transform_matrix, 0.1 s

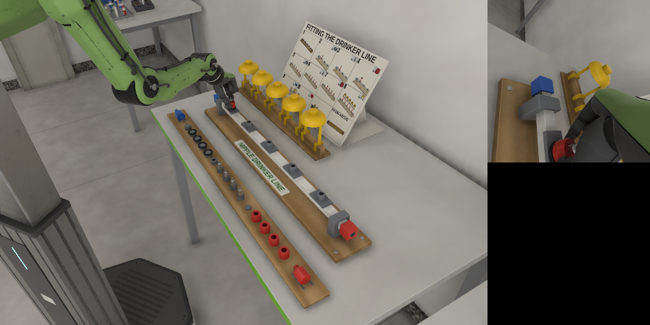R 565 -239 98, 6 -28 -96, 98 22 0, 9, tips 14 30 124, 15 65 125, 7 44 64, -10 42 57. Base. Camera -457 -821 786, 68 37 -63, 43 -90 -7
matrix: -0.209 0.976 0.064 0.565 0.934 0.219 -0.283 -0.239 -0.290 0.000 -0.957 0.098; gripper: 0.009; thumb: 0.014 0.030 0.124; index: 0.015 0.065 0.125; middle: 0.007 0.044 0.064; ring: -0.010 0.042 0.057
base: 0.000 0.000 0.000

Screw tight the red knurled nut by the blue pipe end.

matrix: -0.129 0.991 0.030 0.565 0.964 0.133 -0.229 -0.239 -0.231 0.000 -0.973 0.099; gripper: 0.000; thumb: 0.020 0.068 0.105; index: 0.023 0.025 0.104; middle: 0.007 0.044 0.063; ring: -0.010 0.042 0.056
